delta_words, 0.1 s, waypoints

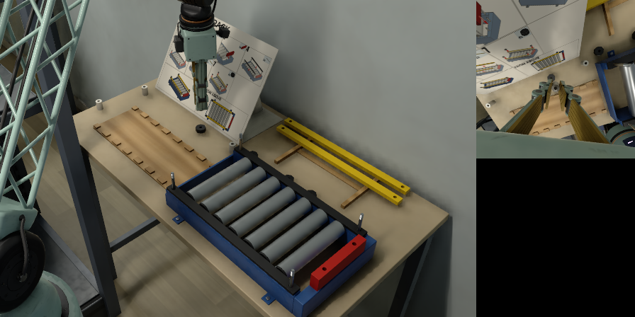R -105 861 1261, 0 100 2, 22 2 -98, 19. Camera 990, 0 65 76, 100 0 0

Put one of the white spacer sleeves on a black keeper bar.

R right 47 up 21 near 62 tipnear 1 close 8
